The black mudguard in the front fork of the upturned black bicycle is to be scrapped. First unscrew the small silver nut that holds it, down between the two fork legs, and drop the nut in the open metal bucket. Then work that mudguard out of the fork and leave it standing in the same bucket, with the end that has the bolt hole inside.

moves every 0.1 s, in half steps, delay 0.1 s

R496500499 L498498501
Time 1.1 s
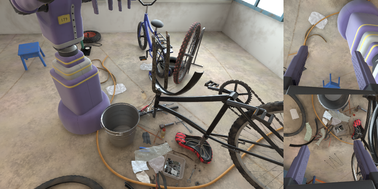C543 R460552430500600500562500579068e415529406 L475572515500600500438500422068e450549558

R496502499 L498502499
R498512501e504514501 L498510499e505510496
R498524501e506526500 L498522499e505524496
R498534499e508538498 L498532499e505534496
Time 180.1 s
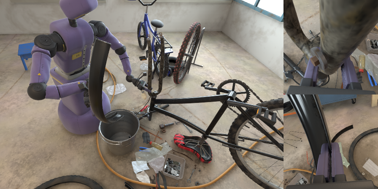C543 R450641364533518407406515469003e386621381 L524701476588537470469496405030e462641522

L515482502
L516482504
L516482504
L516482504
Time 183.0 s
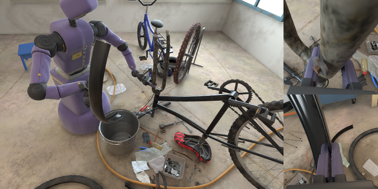C543 R450642364533518407406515469003e386621381 L533696484586536462462495408030e466635526

L505490517503502497500
L505490519501502498500
L505490519501502498500
hold
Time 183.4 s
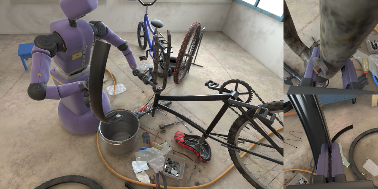C543 R450642364533518407406515469003e386621381 L535696487585536460459495409030e467634526

hold
hold
L498490509
hold
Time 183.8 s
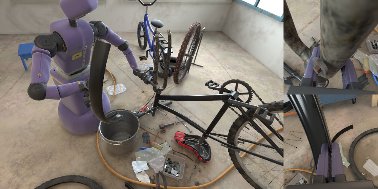C543 R450642364533518407406515469003e386621381 L535696487584536460459495409030e467634527

L494492508
L491496506501500498500
L489498505501502498500
L489498505501502498500
L489498505501502498500
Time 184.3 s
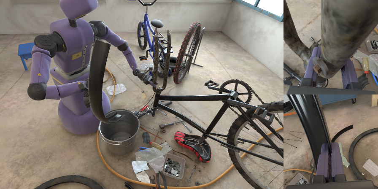C543 R450642364533518407406515469003e386621381 L534697487584535459458495409030e466635526

L488498503501502498500
L486498504501504498500
L486500504
L489498505500502500500
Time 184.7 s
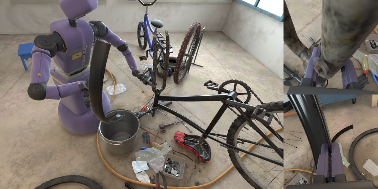C543 R450642364533518407406515469003e386621381 L533698487584533458457496410029e466636526

hold
L491498505
hold
L493504504500500500516
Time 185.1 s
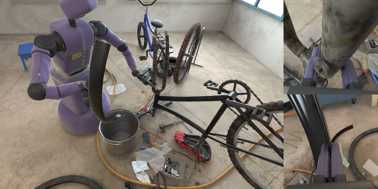C543 R450642364533518407406515469003e386621381 L533698486584533457456496410029e466636526

L495502504
L497502505
L498500501
L494496502
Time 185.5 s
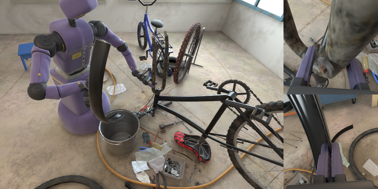C543 R450642364533518407406515469003e386621381 L533698487584533457456496410045e466636525

L476488511
L456482520
L446480521502500501500
L442484514504500505500
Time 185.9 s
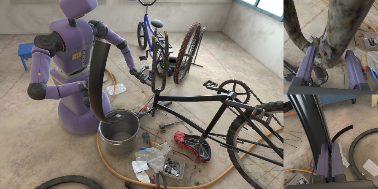C543 R450642364533518407406515469003e386621381 L526696490584533458456496410045e464634530

L438492500505498511500e499476525
L434500487506498515497
L428508472510496522507
L423512461512494528505
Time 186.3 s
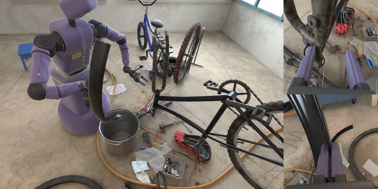C543 R450642364533518407406515469003e386621381 L513695489581543461458496409045e463628537

L421518453514496529500
L422522449514496529506
L425526444513494532500e499534465
L430532440512494530500e500540454
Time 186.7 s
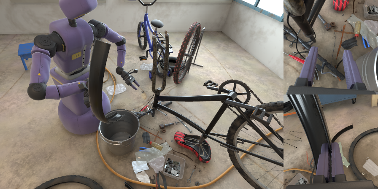C543 R450641364533518407406515469003e386621381 L494700477569566471464497407038e462633534

L437538436514496529500
L444542432514496529496
L446544430512496528500
L446544430512496528500
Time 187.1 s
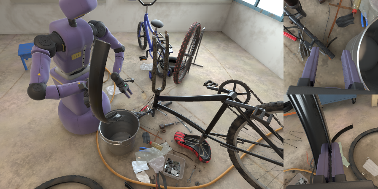C543 R450642364533518407406515469003e386621381 L483709464556580480468499405034e460641524

L446544430512494528500
L449540435511494526500
L469522461507498517500
L489504489502500506503
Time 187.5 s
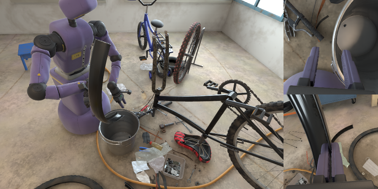C543 R450642364533518407406515469003e386621381 L472718449540591489471501404034e455649506

hold
hold
L501498502500500500495
hold
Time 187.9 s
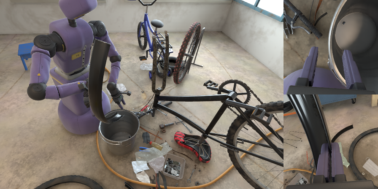C543 R450642364533518407406515469003e386621381 L472718449539591489471501404037e455650504

hold
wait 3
L501500502
hold
L501498502
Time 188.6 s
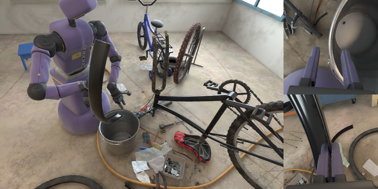C543 R450642364533518407406515469003e386621381 L472718449539591489471501404032e455650504

hold
hold
L508518498498500501500e504498484
L513536494498502501503
L515538494498502501500
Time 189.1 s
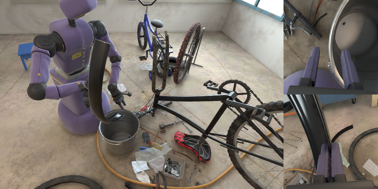C543 R450642364533518407406515469003e386621381 L474723448539591489471501404032e455650502

L514534496498500501496
L514532496
L512528497
L506514498
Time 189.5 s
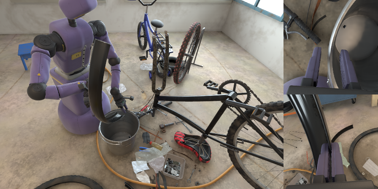C543 R450642364533518407406515469003e386621381 L477730447539591488471500404028e454651497

hold
hold
L499498502500500500472
hold
L500498500
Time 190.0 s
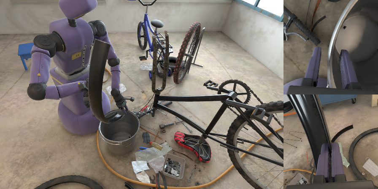C543 R450642364533518407406515469003e386621381 L477731447539591488471500404028e453651495

hold
hold
hold
hold
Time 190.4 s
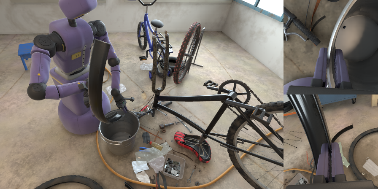C543 R450642364533518407406515469003e386621381 L477731447539591487470499405011e453651495

hold
L500496506
L499494513
L501492520
L501492525
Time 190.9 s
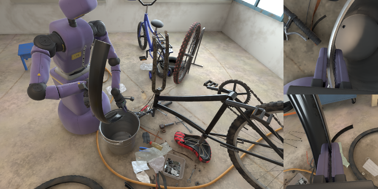C543 R450642364533518407406515469003e386621381 L477731449538591487470499405010e453651497

L501496527
L499498527
L499494527
L499494527502500499500
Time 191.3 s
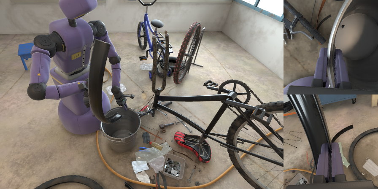C543 R450642364533518407406515469003e386621381 L477730454539591487471499404010e454650502

L499496527
L498498523
L499500519
L500500515
